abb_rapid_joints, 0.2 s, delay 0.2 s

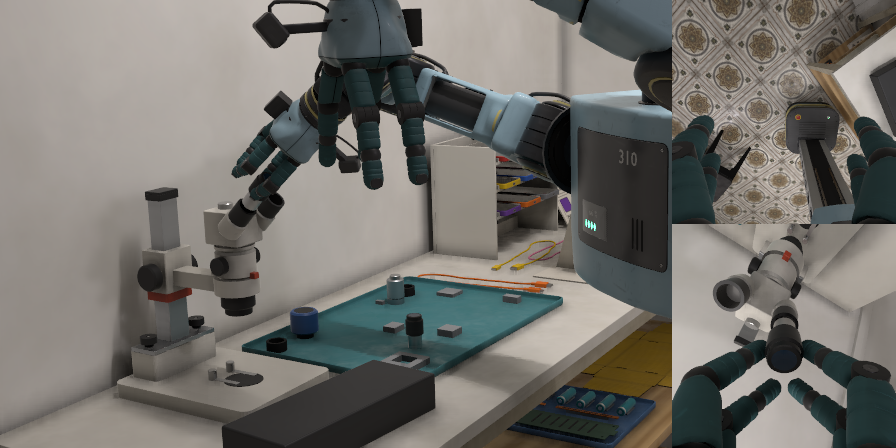R joints 119 58 -97 125 61 -113 -16, 483 -313 337, 54 -58 -61, 46 81 -36, 23, tips 19 -19 131, 19 20 131, -19 11 129, -19 -10 128. L joints 132 34 -102 66 -63 115 -56, 495 238 429, 0 0 -100, 0 -100 0, 112, tips 19 66 131, 19 -66 131, -19 -66 131, -19 66 131. Torso joints 626. Base. Camera 773 1108 567, -27 -94 -20, -96 28 -5
T_ROB_R: MoveAbsJ [118.5,57.8,-96.8,124.8,61.0,-112.7,-16.2], vmax, fine, tool0;
T_ROB_R: g_MoveTo 23.4;
T_ROB_R: Set_thumb [18.8,-19.4,131.4];
T_ROB_R: Set_index [18.6,20.2,131.2];
T_ROB_R: Set_middle [-18.6,11.0,128.7];
T_ROB_R: Set_ring [-18.6,-10.3,128.4];
T_ROB_L: MoveAbsJ [131.9,34.4,-101.9,65.9,-62.8,115.0,-56.1], vmax, fine, tool0;
T_ROB_L: g_MoveTo 111.7;
T_ROB_L: Set_thumb [18.6,66.1,131.0];
T_ROB_L: Set_index [18.6,-66.1,131.0];
T_ROB_L: Set_middle [-18.6,-66.1,131.0];
T_ROB_L: Set_ring [-18.6,66.1,131.0];
Set_torso [625.7];
Set_base [0.0,0.0,0.0];

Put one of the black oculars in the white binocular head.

T_ROB_R: MoveAbsJ [121.5,58.2,-101.8,124.8,60.5,-109.7,-15.4], vmax, fine, tool0;
T_ROB_R: g_MoveTo 8.4;
T_ROB_R: Set_thumb [18.7,-12.5,129.4];
T_ROB_R: Set_index [19.6,9.3,127.3];
T_ROB_R: Set_middle [-18.6,11.1,128.7];
T_ROB_R: Set_ring [-18.6,-11.2,129.1];
T_ROB_L: MoveAbsJ [131.9,34.4,-101.9,65.8,-62.8,115.0,-56.1], vmax, fine, tool0;
Set_base [-0.1,0.0,0.0];
